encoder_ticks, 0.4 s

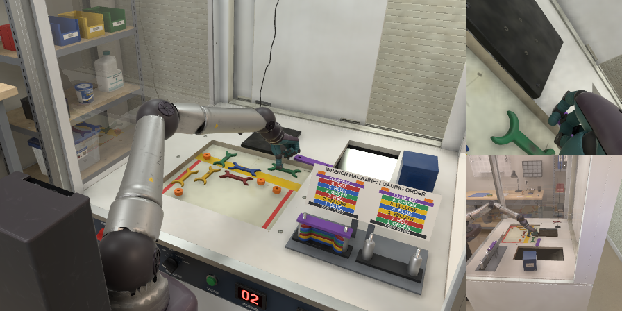R joints -25 68 -56 60 59 34 -32, 785 -37 7, 3 -26 -97, 100 -1 3, 31, tips 15 15 107, 16 79 108, 7 43 74, -10 40 66, -21 39 60. Torso joints 605. Base. Camera -337 -417 693, 78 40 -49, 46 -89 1
1763,2824,1405,2736,2722,2431,1688,31,15,15,107,16,79,108,7,43,74,-10,40,66,-21,39,60,605,0,0,2048

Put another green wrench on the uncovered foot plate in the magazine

1767,2843,1427,2742,2732,2400,1679,14,17,24,106,18,67,108,7,43,74,-10,40,66,-21,39,59,605,0,0,2048
